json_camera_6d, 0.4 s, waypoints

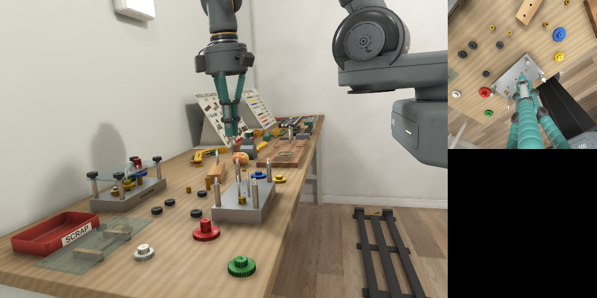R 17 -43 718, 8 98 19, 30 -21 93, 3. Base. Camera 1062, -8 -98 -19
{"arm": {"position": [0.017, -0.043, 0.718], "rotation": [-0.950, 0.015, 0.311, 0.301, -0.210, 0.930], "gripper": 0.003}, "base": [0.000, 0.000, 0.000]}

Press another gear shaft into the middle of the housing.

{"arm": {"position": [0.038, 0.005, 0.662], "rotation": [-0.949, 0.023, 0.315, 0.303, -0.209, 0.930], "gripper": 0.000}, "base": [0.000, 0.000, 0.000]}
